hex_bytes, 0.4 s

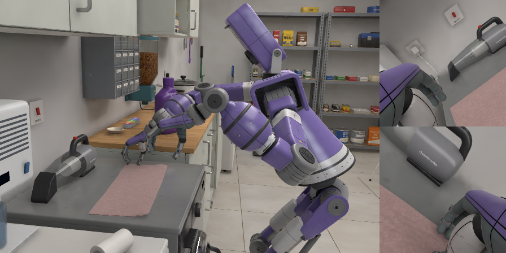R -227 484 1543, -9 100 0, -100 -9 0, 27, tips 15 26 124, 21 68 125, 4 68 125, -12 68 121. L -69 309 1097, -26 97 4, 95 26 -15, 55, tips 15 -12 124, 21 -82 125, 4 -82 125, -13 -82 122. Camera 502, 0 21 98, 100 -2 0

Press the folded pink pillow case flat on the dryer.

7FD8077D8800800800B7F8008008008057F180E8008008008008008008047F78078008008006DA800800800800800800800800800800800800
